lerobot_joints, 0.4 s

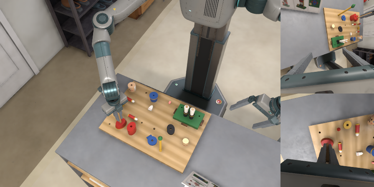R joints 82 23 -106 65 -88 69 -28, 729 -182 936, 0 0 -100, -95 32 0, 9. L joints 79 76 -87 105 113 -70 23, 517 387 1092, 1 -50 -87, 0 -87 50, 128. Torso joints 866. Base. Camera 1194 330 2101, -46 -34 -82, -51 86 -7
{"right_j1.pos": 82.1, "right_j2.pos": 22.7, "right_j3.pos": -106.4, "right_j4.pos": 65.0, "right_j5.pos": -88.4, "right_j6.pos": 69.0, "right_j7.pos": -28.2, "right_grip.pos": 7, "left_j1.pos": 79.2, "left_j2.pos": 76.2, "left_j3.pos": -86.7, "left_j4.pos": 105.3, "left_j5.pos": 112.6, "left_j6.pos": -69.7, "left_j7.pos": 22.8, "left_grip.pos": 100, "t1.pos": 866.2, "forward.pos": 0.0, "left.pos": 0.0, "turn_left.pos": 0.0}

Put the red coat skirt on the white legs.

{"right_j1.pos": 85.7, "right_j2.pos": 24.8, "right_j3.pos": -106.9, "right_j4.pos": 72.3, "right_j5.pos": -89.0, "right_j6.pos": 71.8, "right_j7.pos": -21.5, "right_grip.pos": 0, "left_j1.pos": 79.2, "left_j2.pos": 76.3, "left_j3.pos": -86.7, "left_j4.pos": 105.4, "left_j5.pos": 112.6, "left_j6.pos": -69.6, "left_j7.pos": 22.9, "left_grip.pos": 100, "t1.pos": 866.2, "forward.pos": -0.1, "left.pos": -0.1, "turn_left.pos": 0.0}
